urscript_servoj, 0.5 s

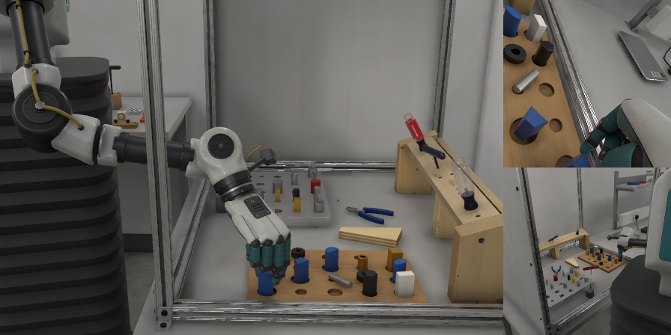R joints 0 39 76 7 -59 63, 391 -592 832, 0 0 -100, 51 -86 0, 10, tips 15 28 124, 15 63 126, 6 44 74, -10 40 66, -21 39 60. Torso joints 439. Base. Camera 170 -1442 1315, 21 92 -32, 97 -22 -1
servoj([-0.0024, 0.6841, 1.3336, 0.1136, -1.0224, 1.1030])
rq_move(227)
set_thumb([0.015, 0.028, 0.124])
set_index([0.015, 0.063, 0.126])
set_middle([0.006, 0.044, 0.074])
set_ring([-0.010, 0.040, 0.066])
set_little([-0.021, 0.039, 0.060])
set_torso([0.439])
set_base([0.000, 0.000, 0.0000])

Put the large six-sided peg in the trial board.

servoj([-0.0034, 0.6868, 1.3383, 0.1163, -1.0264, 1.1035])
rq_move(255)
set_thumb([0.016, 0.036, 0.123])
set_index([0.017, 0.055, 0.123])
set_middle([0.006, 0.044, 0.069])
set_ring([-0.010, 0.040, 0.060])
set_little([-0.020, 0.040, 0.056])
set_base([0.000, 0.000, -0.0002])
